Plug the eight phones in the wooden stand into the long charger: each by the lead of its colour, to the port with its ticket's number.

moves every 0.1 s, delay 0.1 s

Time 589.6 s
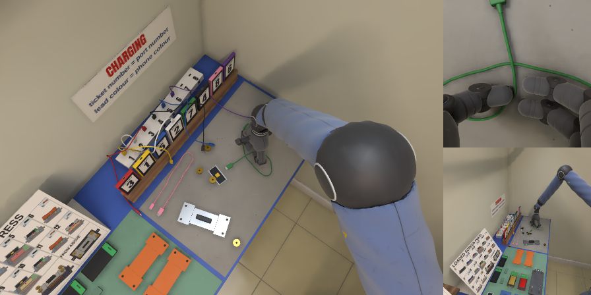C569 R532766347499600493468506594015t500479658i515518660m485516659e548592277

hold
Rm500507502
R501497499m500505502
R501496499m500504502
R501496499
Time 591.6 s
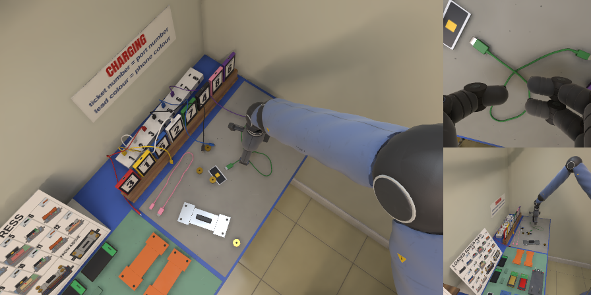C569 R525748342499600499552501585021t500478659i515521660m485521660e562577271

R487501492500546499500
R488501492500546500500
R488502492500546500500
R487501492500546500500
R487502492500546500500e511516517
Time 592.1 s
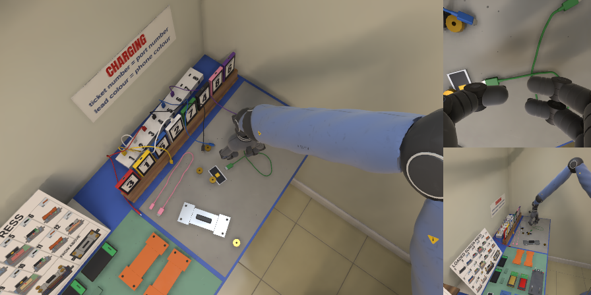C569 R517749339499600500599501515021t500478659i515521660m485521660e573581278

R487502493500547500500
R487502493500546500500
R488501493499544500500
R488501493500541500500
R491501494500531500500
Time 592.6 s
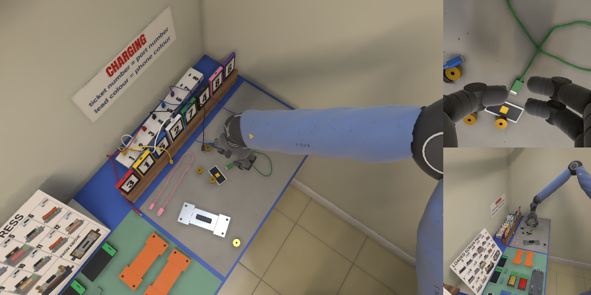C569 R510751335499600500577501436021t500478659i515521660m485521660e580588286

R494500496500520500500
R498499498500510500500
hold
hold
R503501499500499500500
